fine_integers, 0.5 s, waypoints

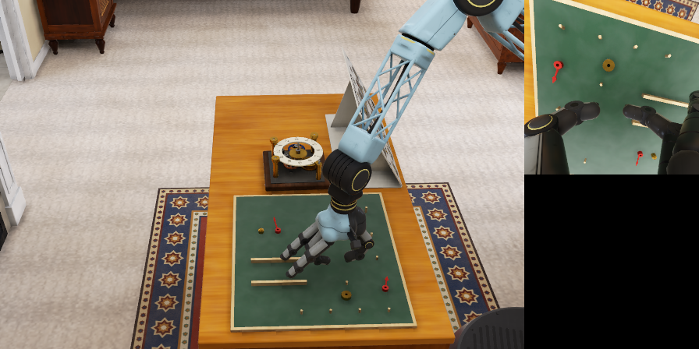R 664 259 79, 2 1 -100, 91 40 2, 35, tips 0 -30 157, 30 124 157, 0 28 160, -30 124 157. Camera 600 1388 1205, 17 -78 -61, -98 -21 -1
66386,25923,7867,17098,26255,251,3481,0,-3015,15740,3034,12442,15704,0,2796,15980,-3034,12445,15709

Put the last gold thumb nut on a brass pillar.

63156,31179,3780,14333,27844,266,3509,0,-3037,15739,3034,12426,15703,0,2807,15972,-3034,12437,15718
